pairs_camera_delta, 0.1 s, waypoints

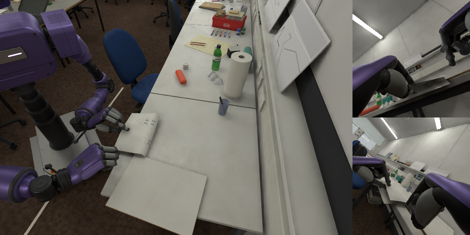R -324 207 1064, 54 16 83, 55 -82 -19, 0, tips 37 77 141, 30 83 218, 11 76 130, -17 70 116, -39 68 105. L -310 71 1222, 91 39 11, -37 69 62, 0, tips 25 -66 219, 29 -90 220, 11 -79 109, -17 -75 98, -39 -73 89. Camera 977, 0 -68 -73

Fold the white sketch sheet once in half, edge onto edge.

R: position x=+0 y=+0 z=+0 rotation rx=+0.0 ry=-0.4 rz=+0.0 thumb thumb_x=+0 thumb_y=+0 thumb_z=+0 index index_x=+0 index_y=-1 index_z=-1 middle middle_x=+0 middle_y=+0 middle_z=+0 ring ring_x=+0 ring_y=-1 ring_z=+0 little little_x=+0 little_y=+0 little_z=+0 | L: position x=+0 y=+0 z=+0 grip=+1 thumb thumb_x=+3 thumb_y=-12 thumb_z=-4 index index_x=+1 index_y=+9 index_z=-3 middle middle_x=+0 middle_y=+0 middle_z=+0 ring ring_x=-1 ring_y=+0 ring_z=+0 little little_x=+1 little_y=+1 little_z=+1
